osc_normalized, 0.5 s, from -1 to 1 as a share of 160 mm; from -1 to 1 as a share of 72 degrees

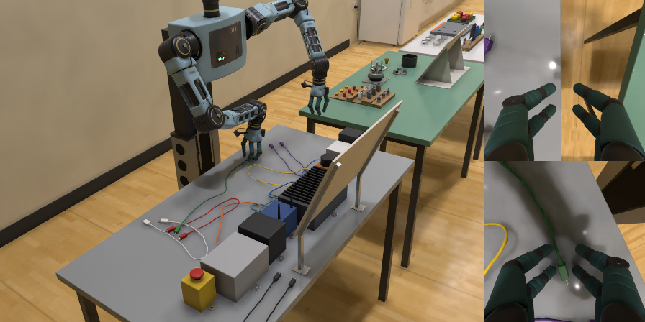R 174 42 19, -9 -15 -98, -87 50 0, 32, tips 19 -25 131, 19 23 131, -19 20 131, -19 -20 131. L 297 419 121, 0 0 -100, 0 100 0, 24, tips 19 20 131, 19 -20 131, -19 -21 131, -19 21 131. Base. Camera 1326 -1434 1051, -55 68 -49, 79 61 -6

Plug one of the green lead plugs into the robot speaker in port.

[-0.011, -0.014, 0.301, 0.121, -0.071, 0.001, 0.53, 0.000, 0.016, -0.001, 0.000, -0.013, -0.001, 0.000, -0.022, 0.001, 0.000, 0.014, 0.001, 0.000, 0.000, 0.000, 0.000, 0.000, 0.000, 0.56, 0.000, 0.000, 0.000, 0.000, 0.000, 0.000, 0.000, 0.000, 0.000, 0.000, 0.000, 0.000, 0.000, 0.000, 0.000]
